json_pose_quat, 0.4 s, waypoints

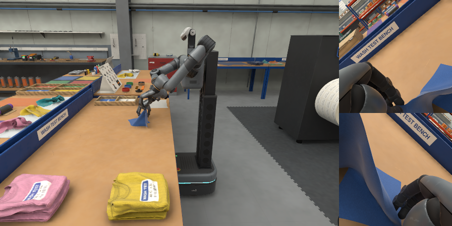R 431 243 24, 4 -1 -100, 99 15 3, 37, tips 17 20 123, 26 73 125, 6 73 125, -15 74 121. L 404 408 148, 7 0 -100, -100 0 -7, 0, tips 17 -45 120, 24 -57 124, 6 -55 123, -13 -52 121. Base. Camera 299 1761 606, -4 -94 -35, -100 4 1
{"right": {"position": [0.431, 0.243, 0.024], "rotation": [0.015, 0.651, 0.758, 0.009], "gripper": 0.037, "thumb": [0.017, 0.020, 0.123], "index": [0.026, 0.073, 0.125], "middle": [0.006, 0.073, 0.125], "ring": [-0.015, 0.074, 0.121]}, "left": {"position": [0.404, 0.408, 0.148], "rotation": [0.026, -0.708, 0.705, -0.023], "gripper": 0.000, "thumb": [0.017, -0.045, 0.120], "index": [0.024, -0.057, 0.124], "middle": [0.006, -0.055, 0.123], "ring": [-0.013, -0.052, 0.121]}, "base": [0.000, 0.000, 0.000]}

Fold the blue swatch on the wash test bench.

{"right": {"position": [0.431, 0.243, 0.016], "rotation": [0.015, 0.651, 0.759, 0.010], "index": [0.025, 0.073, 0.125], "middle": [0.006, 0.073, 0.124]}, "left": {"thumb": [0.021, -0.068, 0.108], "index": [0.023, -0.040, 0.117], "middle": [0.006, -0.050, 0.120]}}
